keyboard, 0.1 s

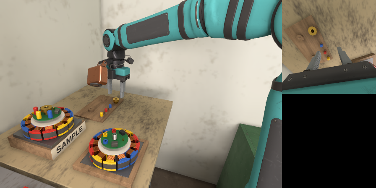R -92 305 663, 0 100 -1, 89 0 -46, 54. Base. Camera 408, 3 42 91, 100 -6 0

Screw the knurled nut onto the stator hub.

> a2 f2 w13 q4 x3
